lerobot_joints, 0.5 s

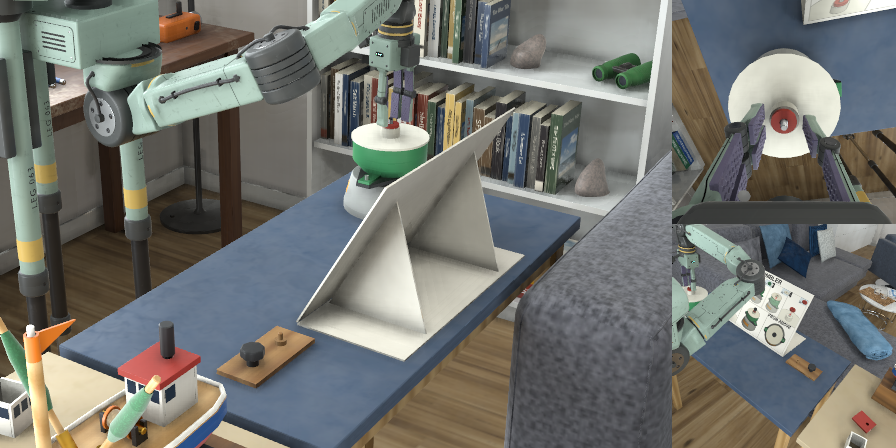R joints 7 111 -77 98 -67 99 -74, 561 348 186, 0 0 -100, -18 -98 0, 42. Torso joints 569. Base. Camera 1509 -1378 862, -48 77 -42, 85 53 1
{"j1.pos": 7.1, "j2.pos": 110.9, "j3.pos": -77.2, "j4.pos": 98.2, "j5.pos": -67.0, "j6.pos": 98.9, "j7.pos": -74.4, "grip.pos": 35, "t1.pos": 568.5, "forward.pos": 0.0, "left.pos": 0.0, "turn_left.pos": 0.0}

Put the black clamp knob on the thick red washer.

{"j1.pos": 17.4, "j2.pos": 113.5, "j3.pos": -68.9, "j4.pos": 99.7, "j5.pos": -62.2, "j6.pos": 104.8, "j7.pos": -78.1, "grip.pos": 45, "t1.pos": 568.6, "forward.pos": -0.1, "left.pos": 0.0, "turn_left.pos": 0.0}
